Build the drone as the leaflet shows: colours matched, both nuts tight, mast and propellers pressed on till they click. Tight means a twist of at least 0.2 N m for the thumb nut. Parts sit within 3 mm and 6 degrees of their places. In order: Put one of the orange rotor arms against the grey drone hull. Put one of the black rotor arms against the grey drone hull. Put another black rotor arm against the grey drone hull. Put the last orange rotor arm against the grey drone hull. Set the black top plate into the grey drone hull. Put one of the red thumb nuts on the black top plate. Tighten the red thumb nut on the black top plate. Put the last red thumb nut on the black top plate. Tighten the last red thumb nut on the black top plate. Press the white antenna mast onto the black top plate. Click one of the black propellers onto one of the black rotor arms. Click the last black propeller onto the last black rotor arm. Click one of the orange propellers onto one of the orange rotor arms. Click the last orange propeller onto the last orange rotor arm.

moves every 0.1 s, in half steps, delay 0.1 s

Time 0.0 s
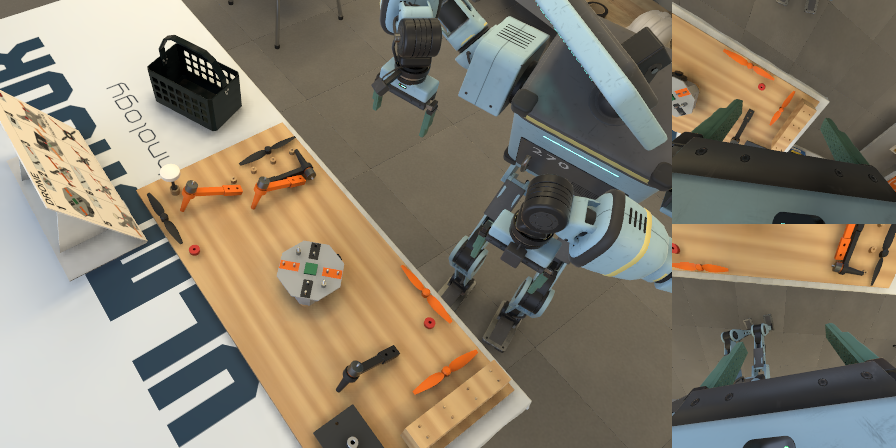C557 R543726467501600500419501559110e542677544 L589730380500600499581500441110e662693359

hold
R500494500 L500494500
R500482500e504480501 L500480500e497498500
R502466501499500502500e507462503 L500464500499500502500e496488502
R502452501e509450505 L502452501e496474505
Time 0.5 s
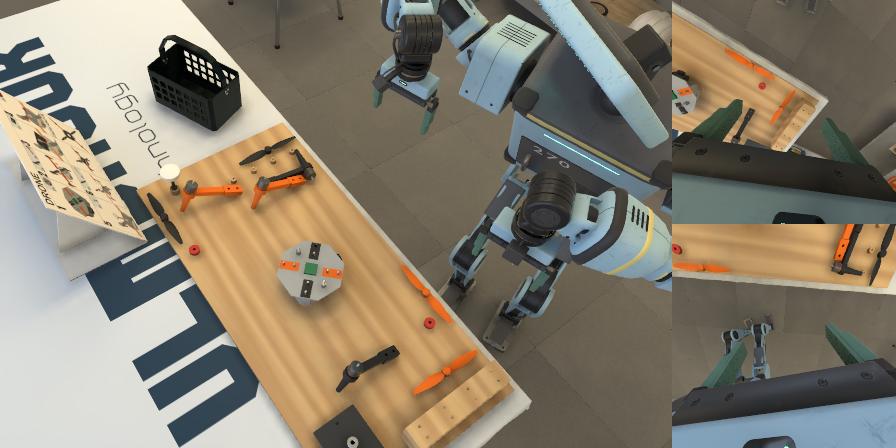C557 R543723467500600499419501559110e543675544 L589727380500600499581500441110e662693360

R502448501e510446503 L502446501e497468507
R500450500e509448502 L500450500e497464510
R500458500e506452502 L500458500e498464509
R500462500e506452502 L500462500e501464508
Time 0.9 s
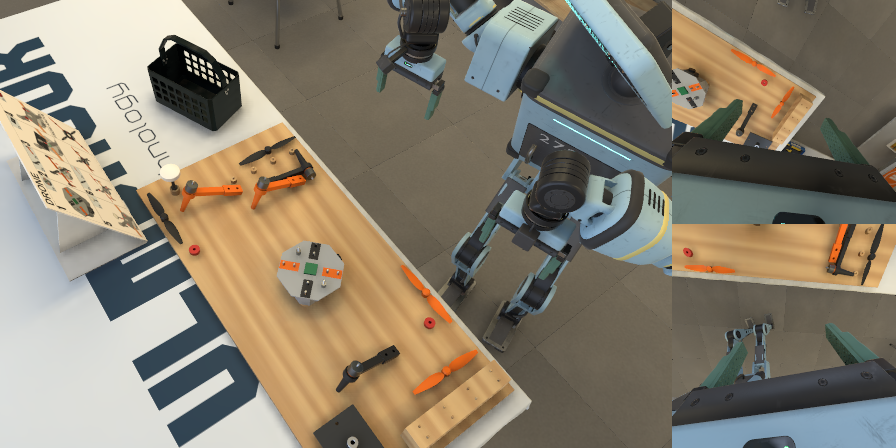C557 R544712467500600499419501559110e545664545 L589715380499600499581500441110e661686361

R500462500e506452502 L500462500499500502500e502464510
R500462500e506450502 L500462500e502464510
R500462500e507448501 L500464500500500500500e501464511
R500472497e504450498 L500474500501500498500e501468511
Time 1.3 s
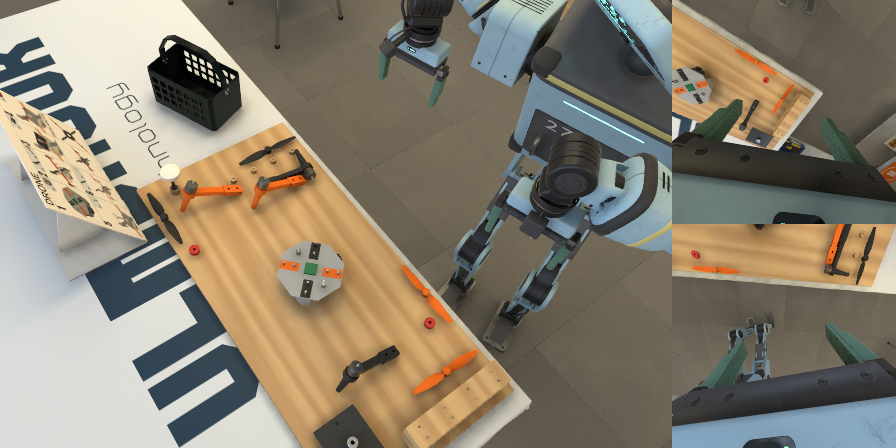C557 R544703467500600499419501559110e546653545 L589706380499600498581500441110e661678363

R498488496501500498500e501460496 L498492499e501482508
R498500499e498482496 L497504497501500498500
hold
R500500500
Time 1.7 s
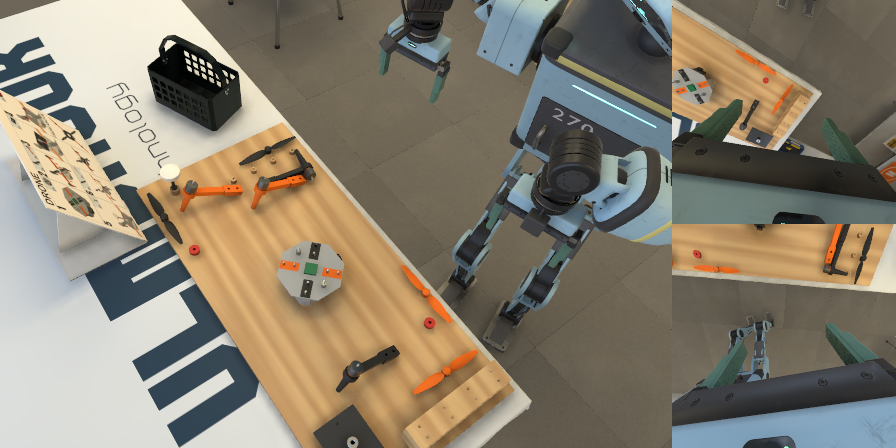C557 R544702467501600500419501559110e547644544 L589705380500600500581500441110e662673365

hold
hold
B502499498
B509494494
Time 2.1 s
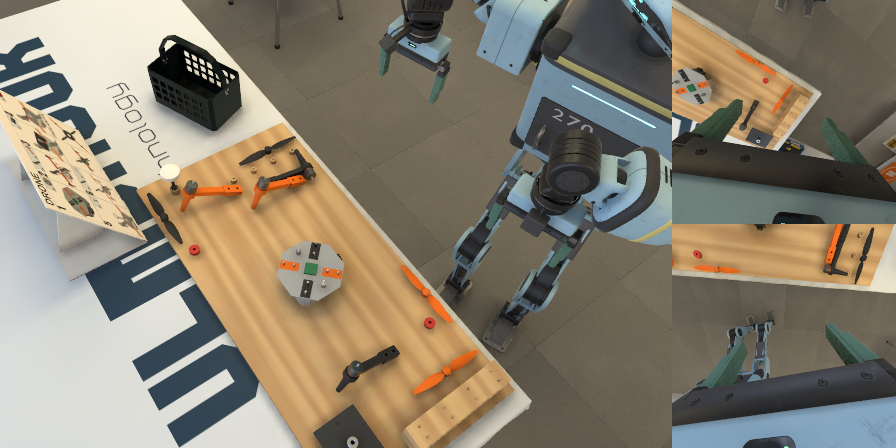C557 R544701467501600500419501559110e546645544 L589705380500600499581500441110e662674365

B519488487
B528481481
B536475475
B543471470
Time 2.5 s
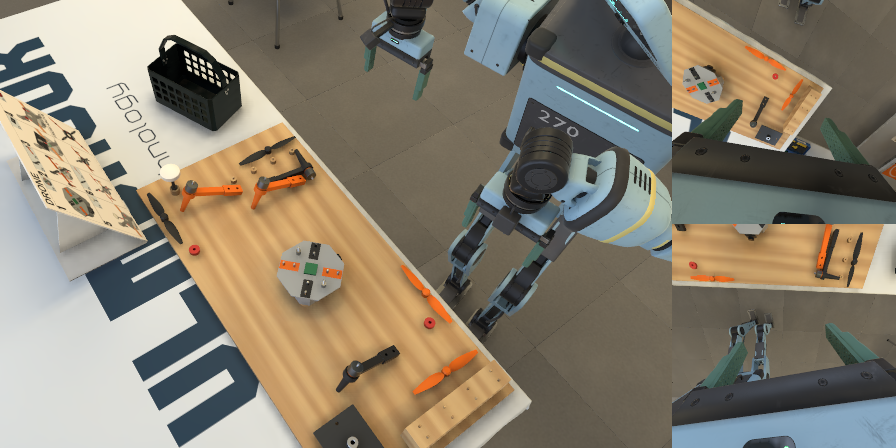C557 R533701469500600500422500562110e541645545 L574705380500600499578500437110e649674362

B548467466
B551465464
B551464464
B551464464
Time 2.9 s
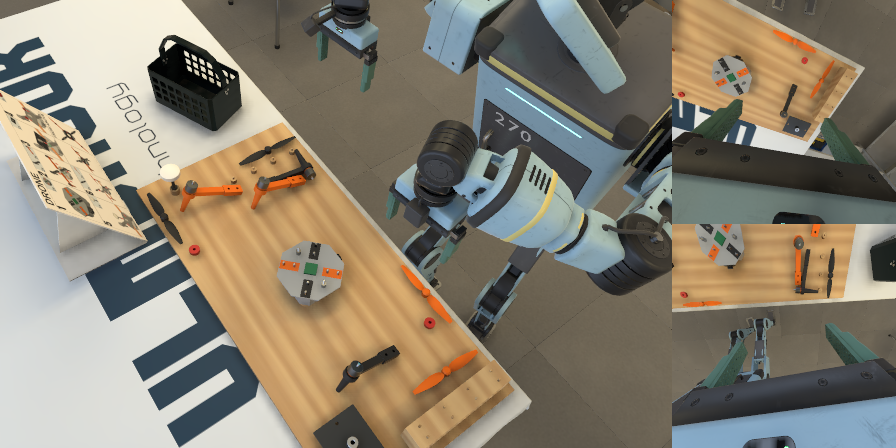C557 R507701474500600500429501570110e524645550 L539705381500600499571500429110e614673357

B549466465
B544469468
B539473473
B532479478
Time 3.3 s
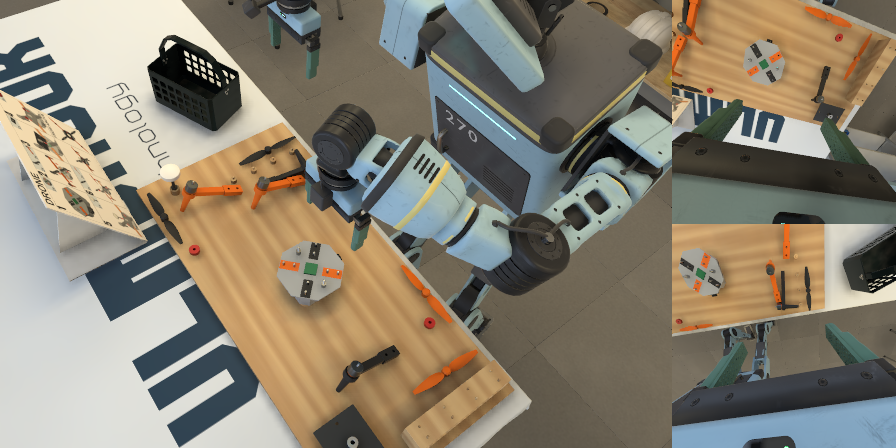C557 R482702483501600500436501577110e507645556 L504705387500600499563500422110e575673355

B523485483
B514491490
hold
hold
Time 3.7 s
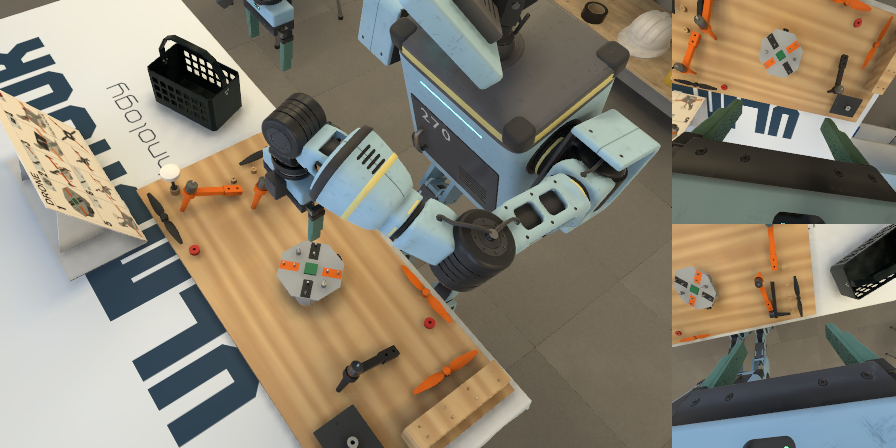C557 R472702487501600499440501580110e499645560 L490705391500600499559499420110e556673355

hold
hold
L497502500
hold
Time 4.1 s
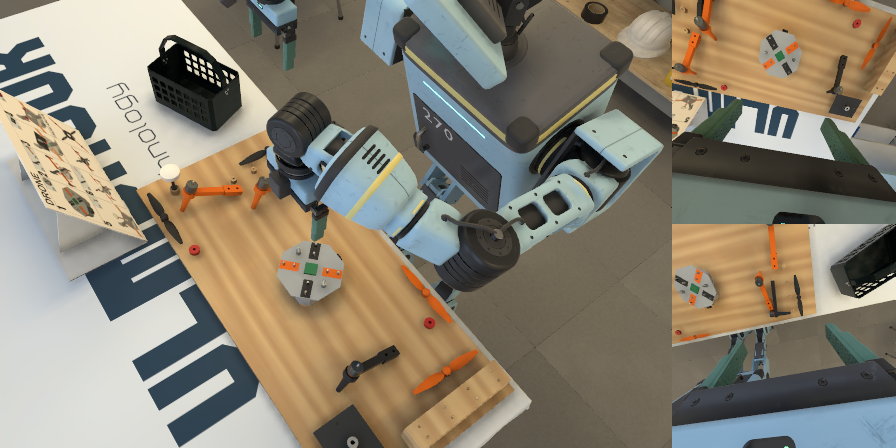C557 R474701487500600500440501580110e499645560 L492705391500600499560500420110e557673355

hold
hold
hold
R497502503
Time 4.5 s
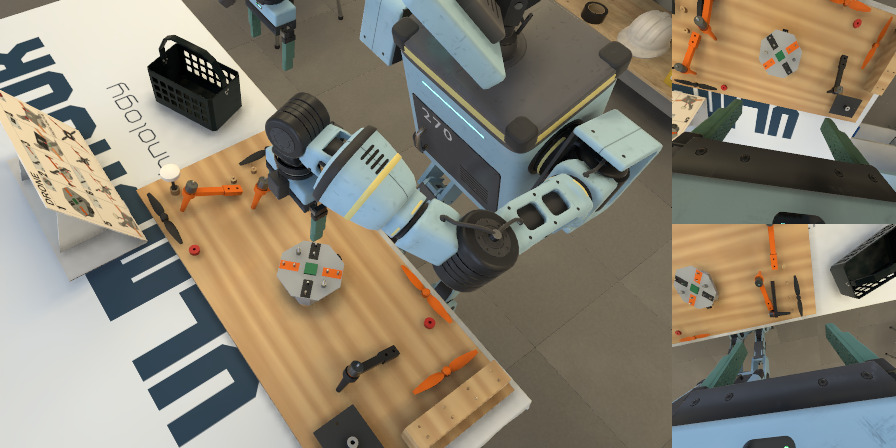C557 R473701487500600500440501580110e499645560 L491705391500600499560500420110e556674355

R494506508498502499500
R490512512498506499500
R486518520496508499500
R484524523494508498500
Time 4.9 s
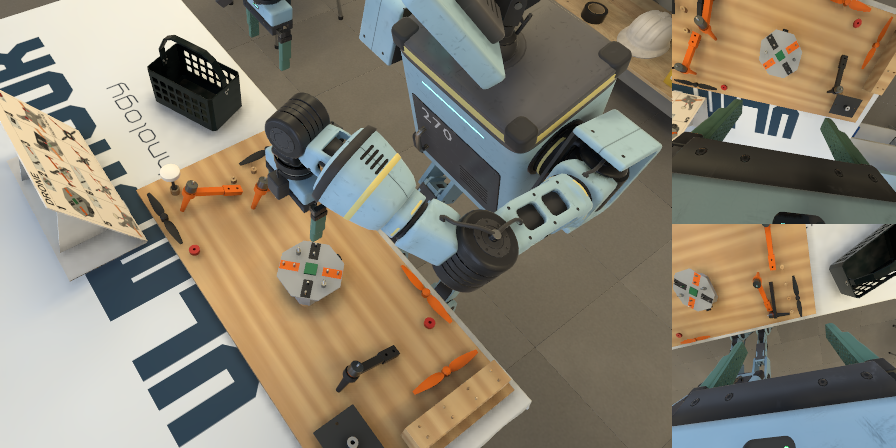C557 R472703489501600499442502582110e498647561 L491705391500600499560500420110e556674355

R481532526495510496500e499540527
R480540528495510496500e499546527
R483548525494510495500
R485556521493508492500
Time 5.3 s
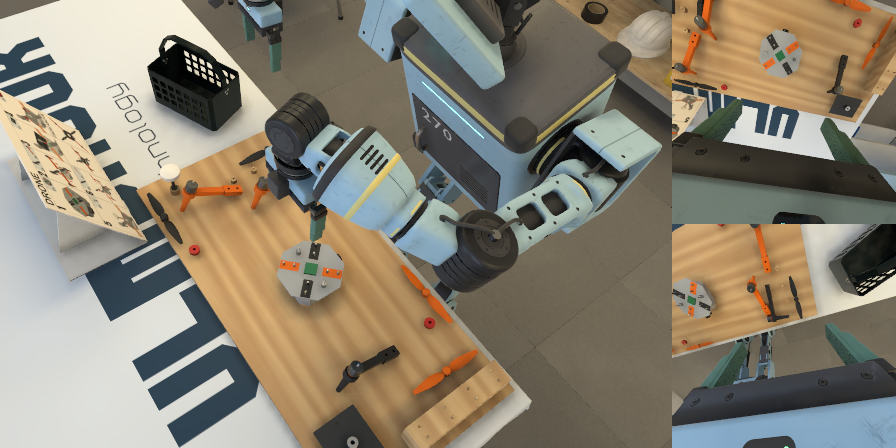C557 R468711495504600494448507585110e498657568 L491705391500600499560500420110e556674355

R487564516493506492500e487578523
R491570505495504493500e480584515
R498574493496502492500e476582504
R502576481496498492500e476582498
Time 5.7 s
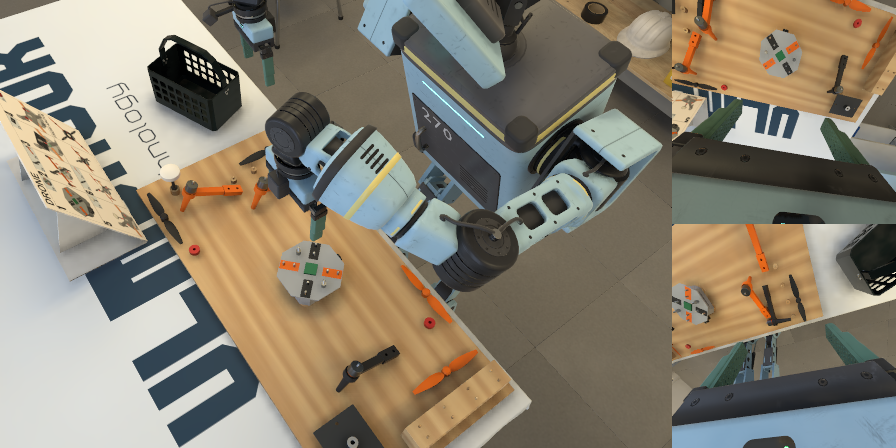C557 R466726497510599489453515587110e495673572 L491705391500600499560500420110e556673355

R507576472496494492500e470582486
R510572465498492493500e468578479
R514570457499490494500e467572471
R517560450500486497500
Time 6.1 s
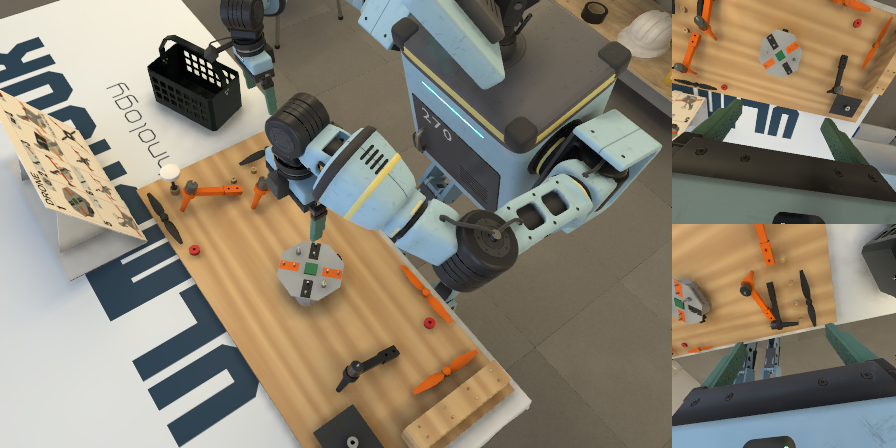C557 R468743490517598487449519584110e489691570 L491705391500600499560500420110e556674355

R521554448500484497500e467556458
R523548449501484498500e470546458
R520540452502486501500e473540457
R520534457502486501500e476534460
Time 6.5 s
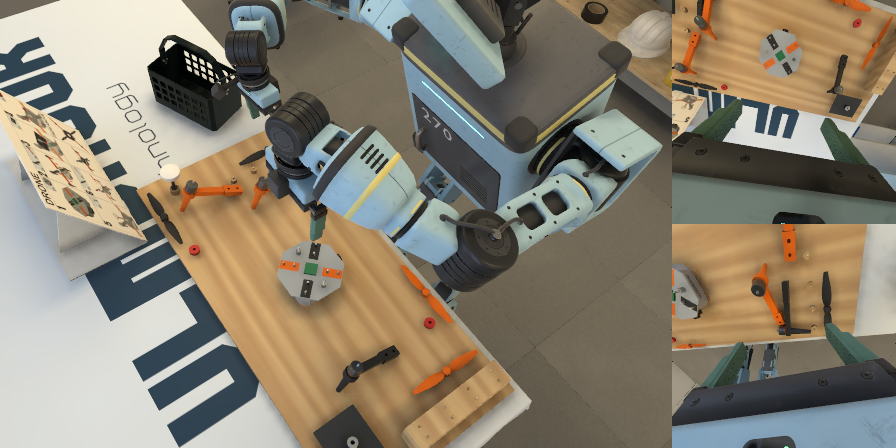C557 R473754479520598490440520577110e481704560 L491705391500600499560500420110e556673355

R517526460500486503500e479524462
R514520467500488503500e482518468
R512514476500490503500e488512477
R508510483502494501500e491508482
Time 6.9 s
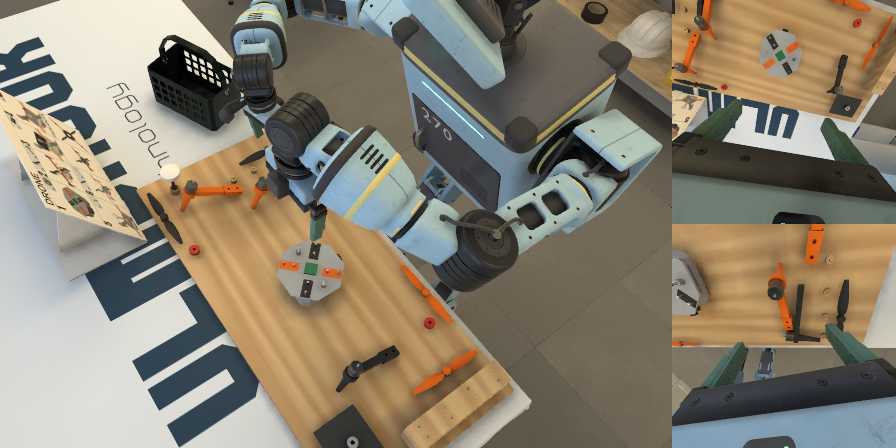C557 R476760471519598493432518571110e476710552 L491705390500600499560500420110e556673355

R505504491
hold
hold
hold
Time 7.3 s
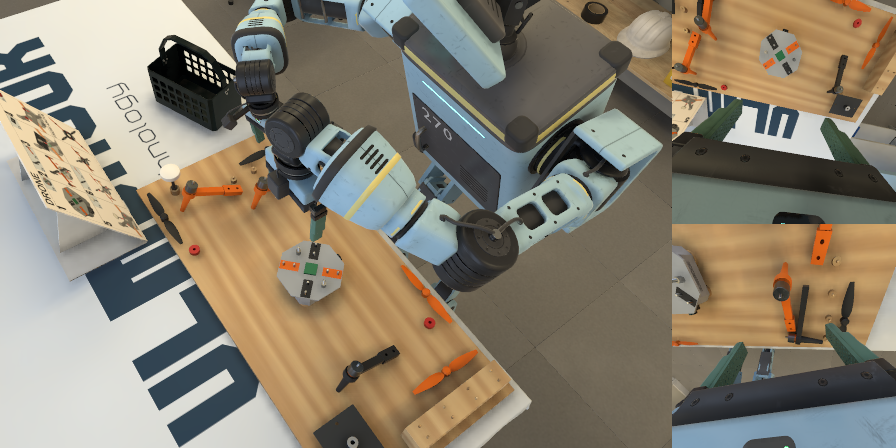C557 R477761469518598494431517570110e475712549 L491705391500600499560500420110e556673355

R503512500498502509460 L500500500
R504528498495508519460
R507546498493514531460
R510558498494518539460
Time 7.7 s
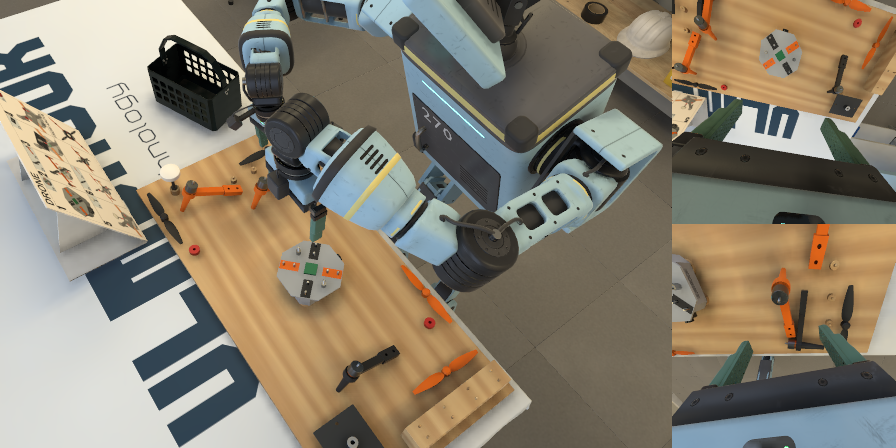C557 R478765469508599491432512573086e476712551 L491705391500600499560500420110e556673355

R508560496492514535460
R504554495493510525465
R498542496497506513500
R498526496
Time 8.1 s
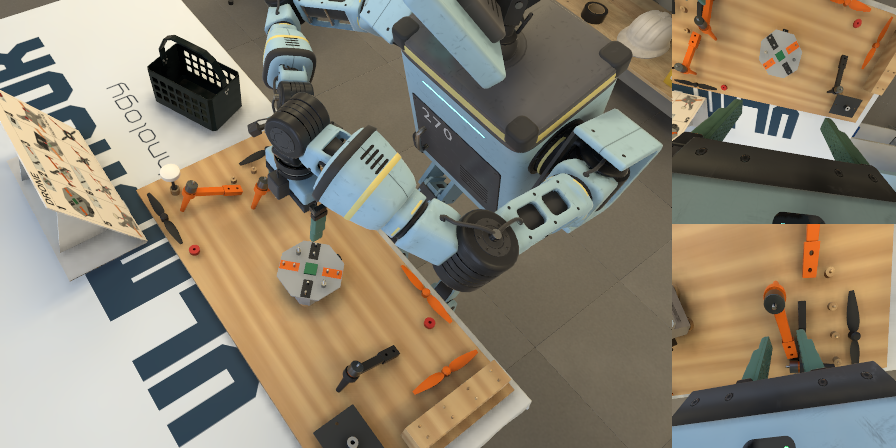C557 R480778468485598487438501579030e479717552 L491705391500600499560500420110e556673355

R497516497499500502500
R498508499
R499504502
hold
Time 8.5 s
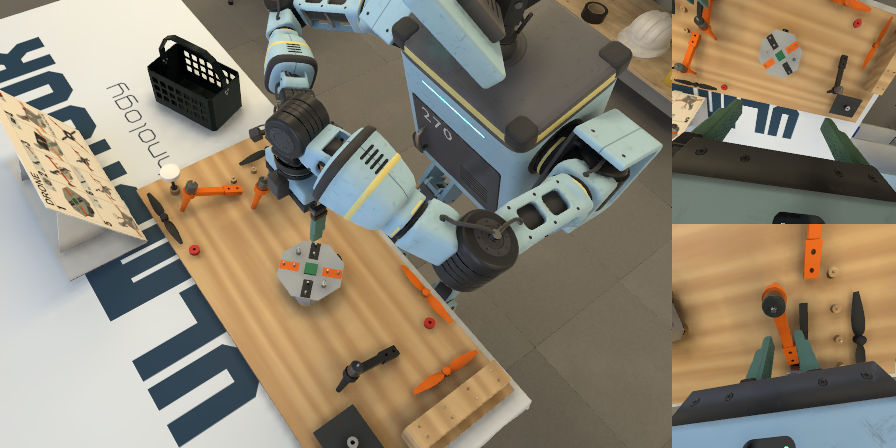C557 R479781468483598486438501579029e480719552 L491705391500600499560500420110e556673355

hold
hold
R498512499503500500500
R497526497
R495540496
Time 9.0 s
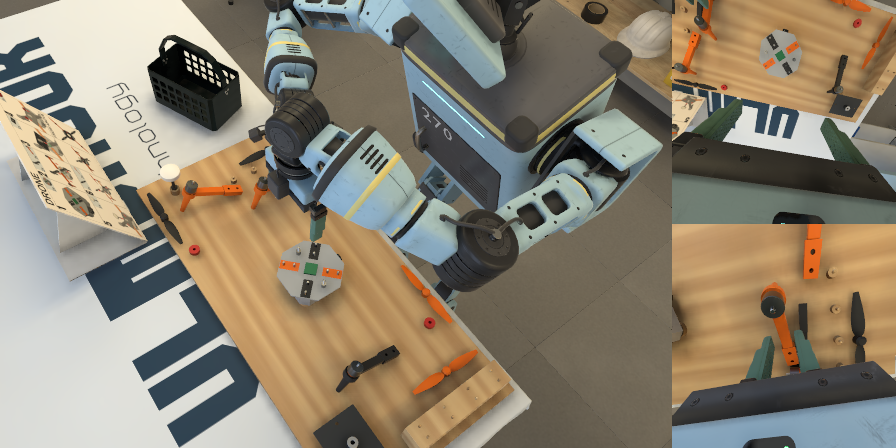C557 R479782468484598487438500579029e480720551 L491705391500600499560500420110e556673355

R492546494501498498500
R492540494
R495530496
R498516499
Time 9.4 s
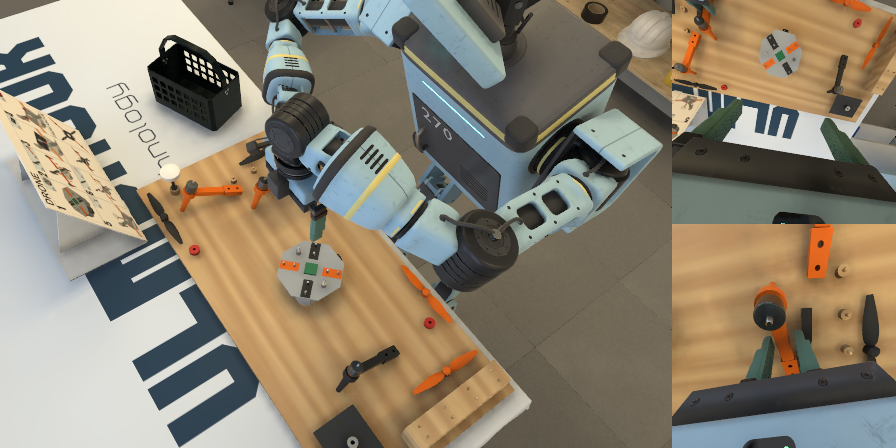C557 R478791467484598488438500578029e480724549 L491705391500600499560500420110e556673355

hold
hold
R500500500500500500471
hold
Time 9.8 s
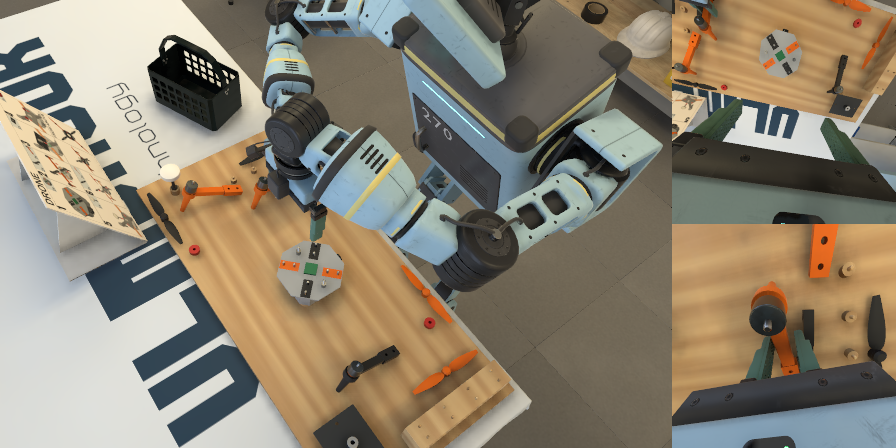C557 R477793466484598488438500578029e481725549 L491705391500600499560500420110e556673355

hold
hold
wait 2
R498490493
R494484488
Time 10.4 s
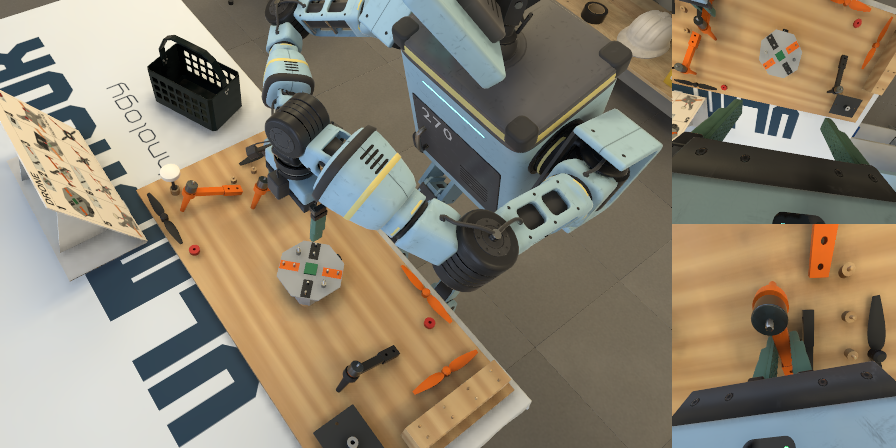C557 R477793466484598488438500578017e481725549 L491705391500600499560500420110e556673355

R491488480
R489492476
R494478485e487494487
R499458494
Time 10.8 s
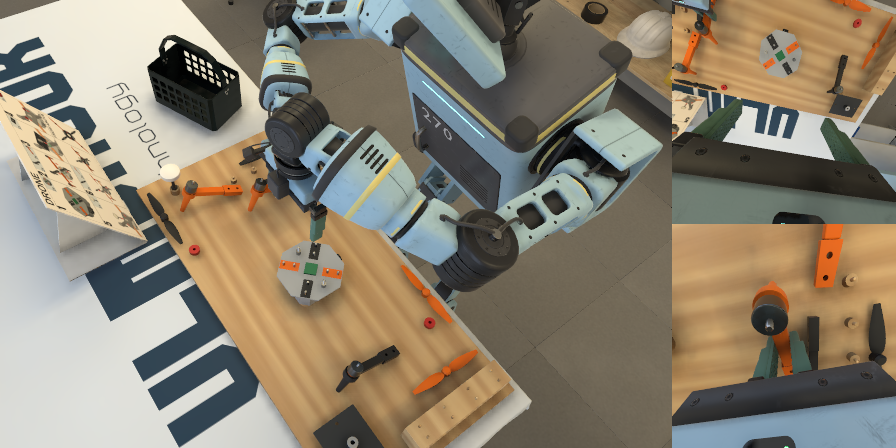C557 R476791462484598488438500578017e479726546 L491705391500600499560500420110e556673355

R508436491502490501500
R520422478506474502500
R540426453513448506500
R559438430518424509500
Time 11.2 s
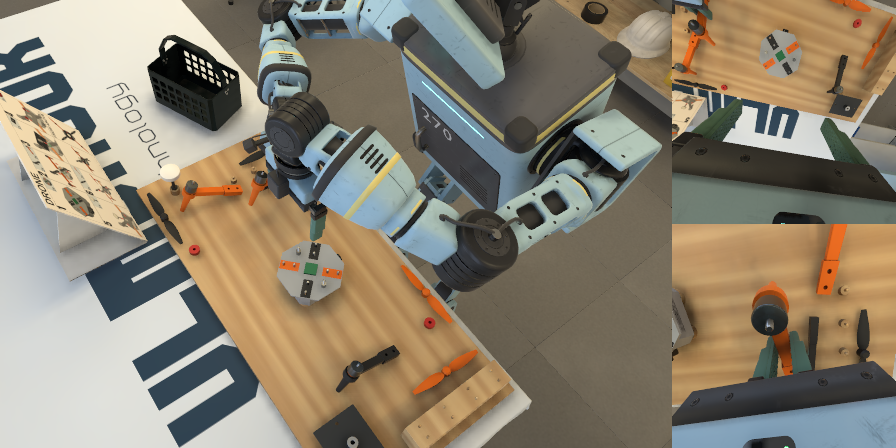C557 R477777459484598488431498572017e476723543 L491705391500600499560500420110e556674355

R568454419521414509500
R571466416522412508500e470498362
R571480416521412506500e468460358
R571488416521412506500e479446360
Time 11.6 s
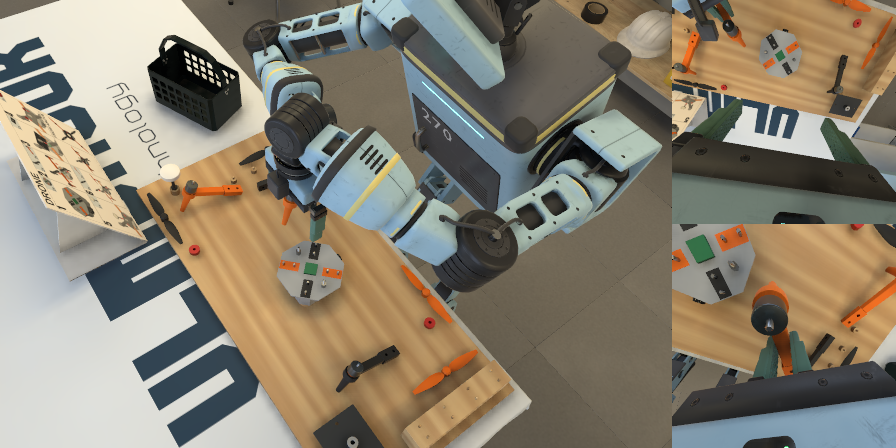C557 R492766443484598493402485516017e469725516 L491705391500600499560500420110e556674355

R571496416522412505500e495444360
R569502414522412505500e511454365
R569512417520412504500e528476373
R569516417520412504500
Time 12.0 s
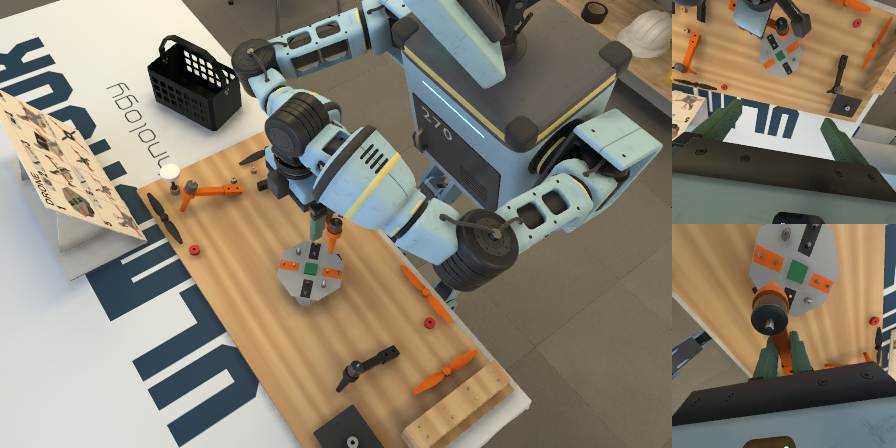C557 R507766424482598498416484449017e468713485 L491705391500600499560500420110e556673355

R569526417522414502500
R564534421520418501500
R551540441516436500500
R533540462508460499500
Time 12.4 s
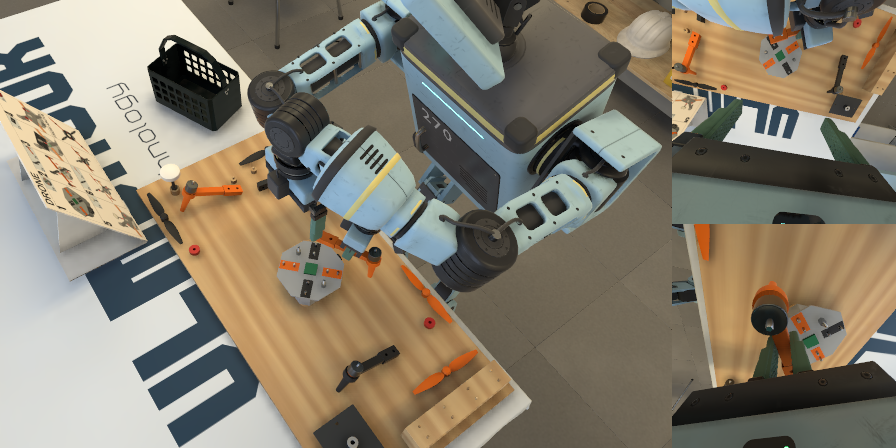C557 R522771406480598503465495406017e479712460 L491705391500600499560500420110e556674355

R515532481503480500500
R503522493500492500500
R501514498
R502508501
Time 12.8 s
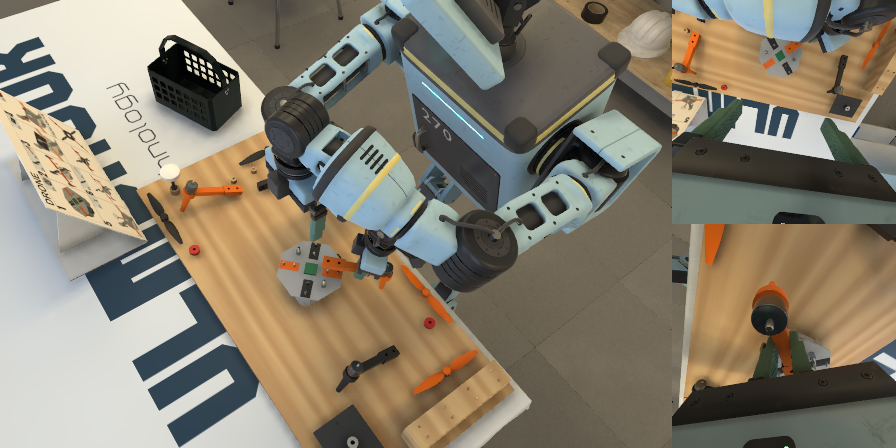C557 R527778401479598503485499401017e484714454 L491705391500600499560500420110e556674355

R500504500
hold
R500502500
hold
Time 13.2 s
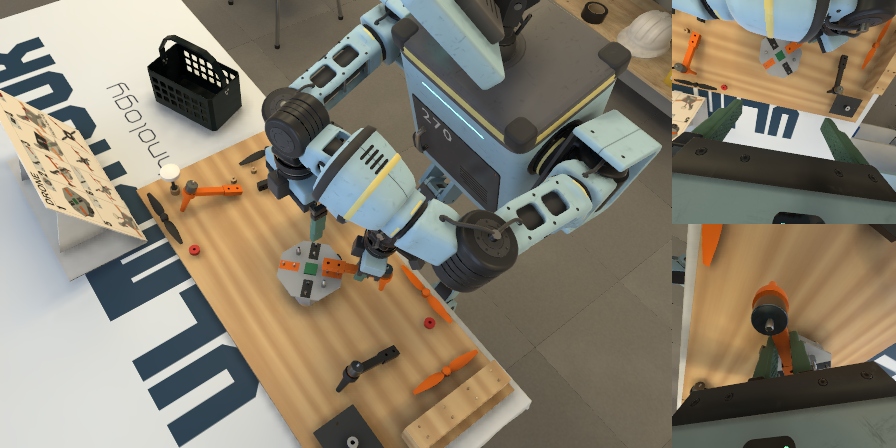C557 R527780401479598503485499401017e485715454 L491705391500600499560500420110e556674355

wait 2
R500500500
R500504500502498501500
R500508500
R501510498502498501500
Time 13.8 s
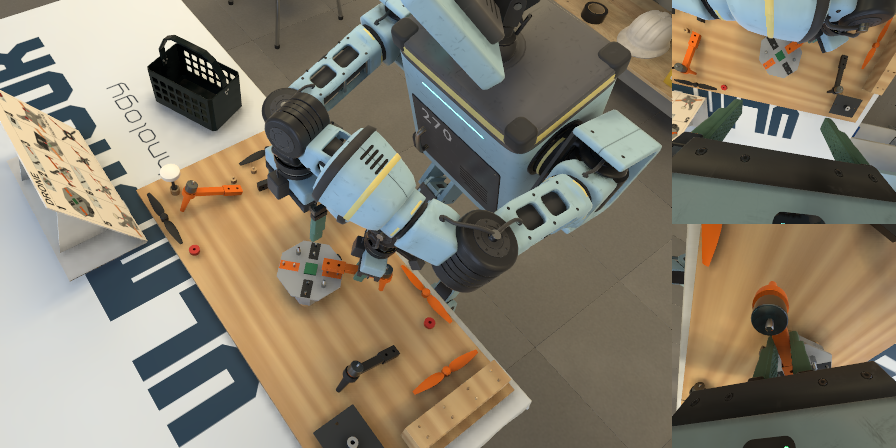C557 R527780401479598503485500401017e485715454 L491705391500600499560500420110e556674355

R501510498
R500510500
R500510500
R500510500
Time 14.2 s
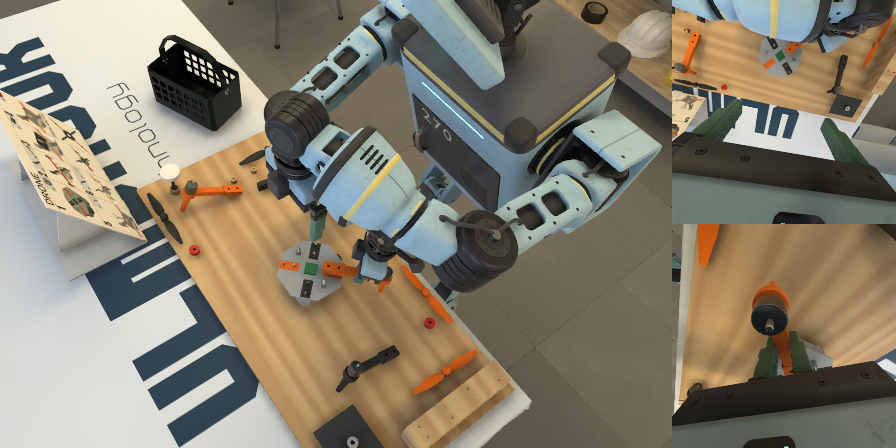C557 R527783401478597503486500401017e486716454 L491705391500600499560500420110e556674355

R500510500
R500510500
R500510500
R500510500
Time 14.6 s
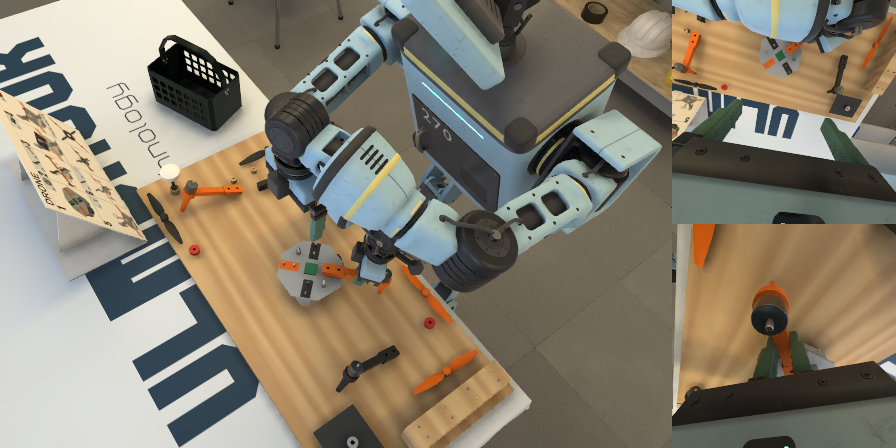C557 R527785401478598503486500401017e486717454 L491705391500600499560500420110e556674355

R500508500
hold
hold
R500500500
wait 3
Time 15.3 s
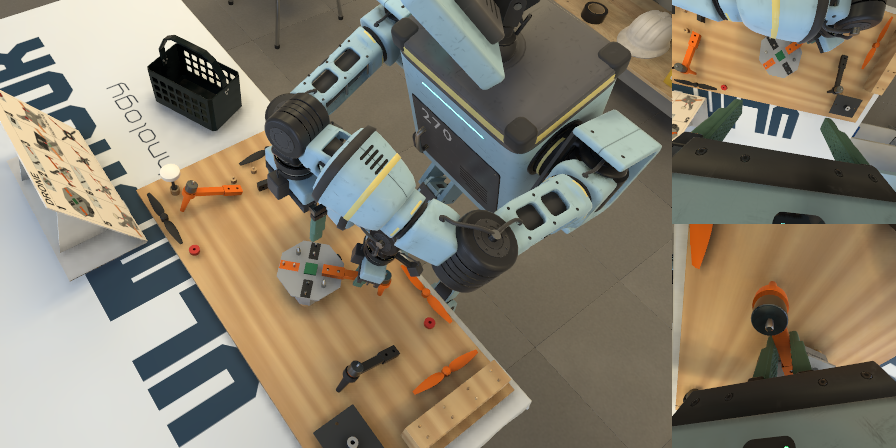C557 R527786401478598503486500401017e486718454 L491705391500600499560500420110e556674355

R500500500500500500525
hold
hold
hold
hold
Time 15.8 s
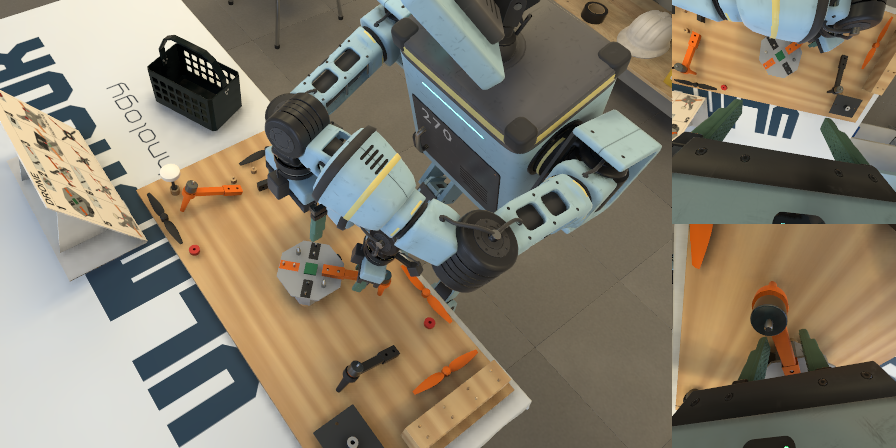C557 R527786401478598503486500401042e486718454 L491705391500600499560500420110e556674355

hold
R503484500
R506464502500502500500
R501448511500512500500
R489444527497528500500 L501502498500500500460
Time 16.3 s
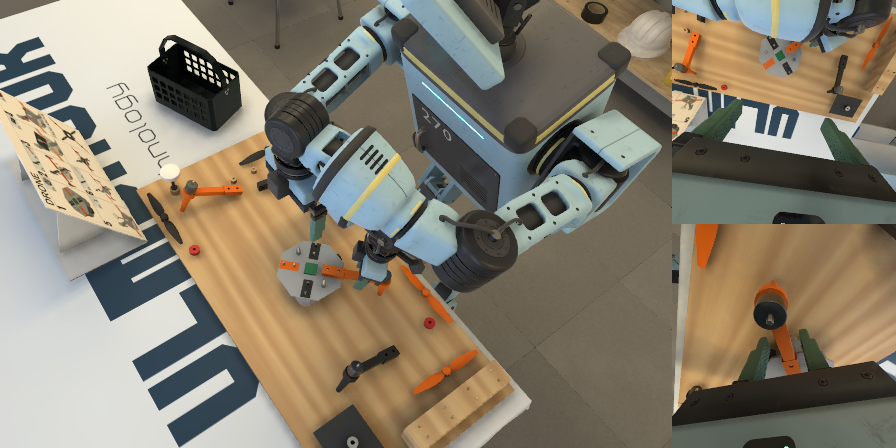C557 R528782401478598503486500401042e486717454 L491705391500600499560500420110e556674355

R461466551494552501500 L511516493499500502460e513500484
R437494575493574499500 L521532486496500505460e529498467
R427508585493584499500 L535554472494500508460e544512448
R424508585492586501500 L549574462492500509466
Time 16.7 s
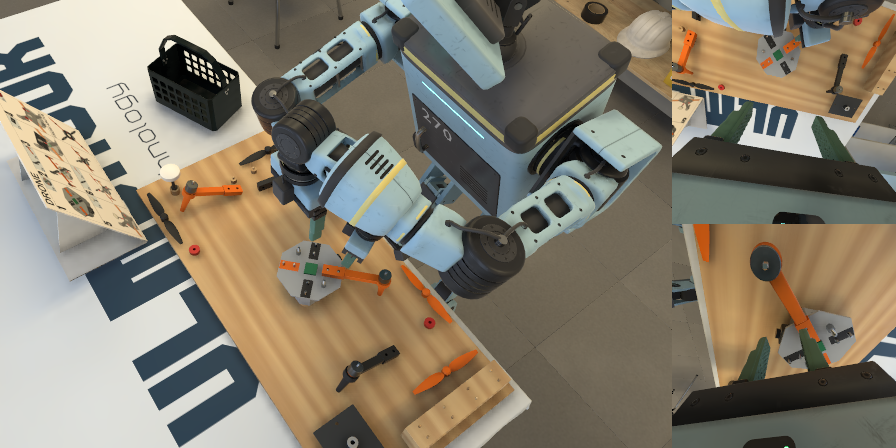C557 R520775411480598507450496413042e478716464 L494708389498600498560500420076e559674351

R427506585492586501500 L561588456493500512500
R427506585493586499500e467506617 L566594453493502512500
R427508585493584499500e476500619 L566598453491502511500
R428508583493584499500 L563596453490500512500
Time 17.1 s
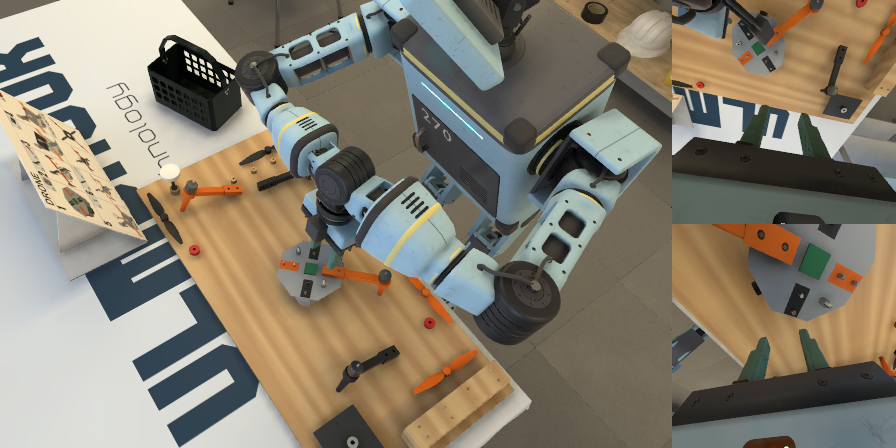C557 R503777430487599511408492463042e468719489 L506727380489599492559500419042e574683337

R426508582492584501500 L565598455492500514500e582562456
R426506582492586501500 L566596453492502514500e587562462
R428506580490584500500 L565594452490502512500
R428506580490584500500 L563592453490500512500
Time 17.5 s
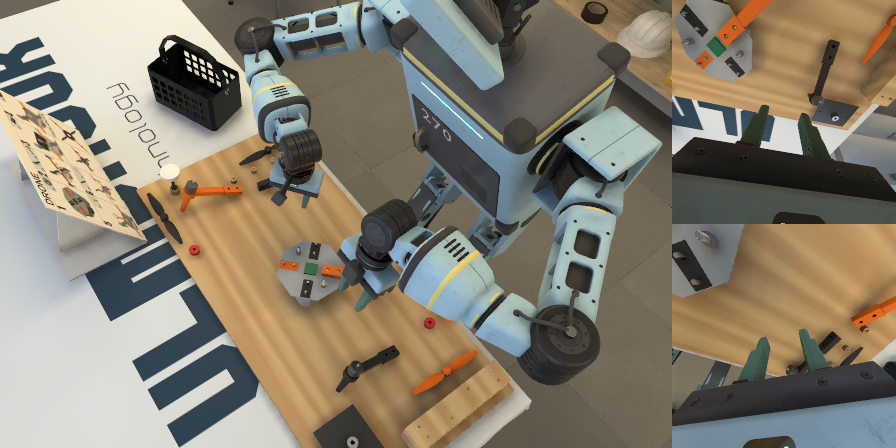C557 R487778448495599511404492527042e466719516 L520749369479597485558500419042e592695328

R429508579493582499500 L565596455490500512500
R434510573493576499500 L559592455493502512500
R450518552494554501500e520480558 L539576465495502509500
R471526530497532500500e512490530 L520558475495500506500
